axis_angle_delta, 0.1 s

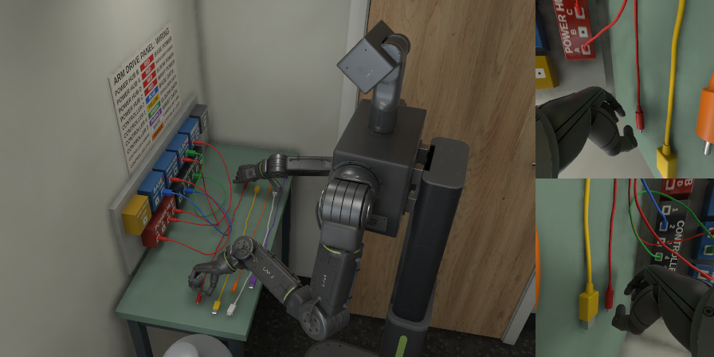R 558 -312 877, 44 -58 -68, 80 60 0, 10, tips 15 23 91, 15 55 92, 6 37 62, -8 33 56, -18 33 50. L 461 228 878, 15 72 -68, -98 21 0, 9, tips 14 -24 90, 14 -55 92, 5 -36 62, -8 -34 55, -18 -33 50. Base. Camera -73 1001 1975, 30 -74 -60, -93 -38 0

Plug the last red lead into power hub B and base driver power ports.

right position: 0.0 0.2 -2.1; rotation: 0.59 0.81 0.04 0.2; gripper: 1.0; thumb: 0.0 0.0 0.0; index: 0.0 0.0 0.0; middle: 0.0 0.0 0.0; ring: 0.0 0.0 0.0; little: -0.1 0.0 0.0
left position: 0.1 0.0 -2.2; rotation: 0.18 -0.65 -0.74 0.1; gripper: 0.9; thumb: 0.0 0.0 0.0; index: 0.0 0.0 0.0; middle: 0.0 0.0 0.0; ring: 0.0 0.0 0.0; little: 0.0 0.0 0.0
base: 0.0 0.0 0.0
